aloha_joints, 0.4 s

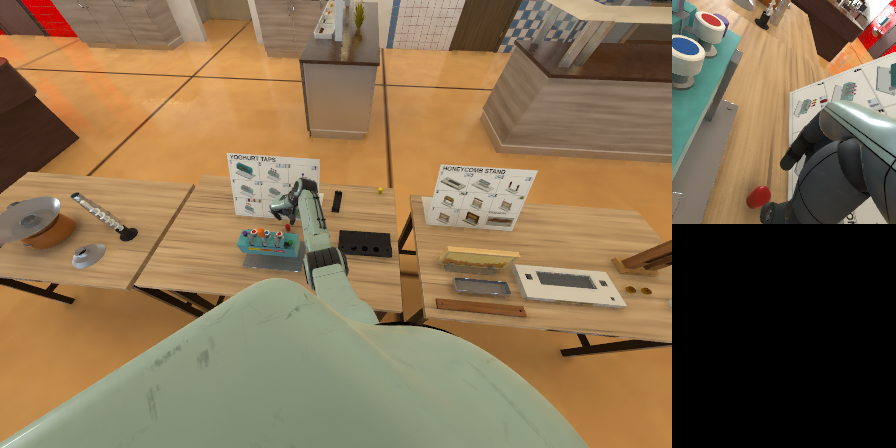R joints -67 40 49 31 -68 -59, 249 673 81, 0 -1 -100, -49 87 -1, 26, tips 19 25 149, 20 88 150, 8 52 89, -13 49 79. Torso joints 733. Base. Head 53 55. Camera 73 58 902, 34 46 -82, 80 -60 0
[-1.167, 0.690, 0.855, 0.542, -1.179, -1.029, 0.23, 0.019, 0.025, 0.149, 0.020, 0.088, 0.150, 0.008, 0.052, 0.089, -0.013, 0.049, 0.079, 0.733, 0.000, 0.000, 0.000, 0.926, 0.960]

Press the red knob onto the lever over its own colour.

[-1.168, 0.702, 0.771, 0.559, -1.106, -1.073, 0.23, 0.020, 0.025, 0.149, 0.020, 0.088, 0.150, 0.008, 0.052, 0.089, -0.013, 0.049, 0.079, 0.733, 0.000, 0.000, 0.001, 0.924, 0.960]
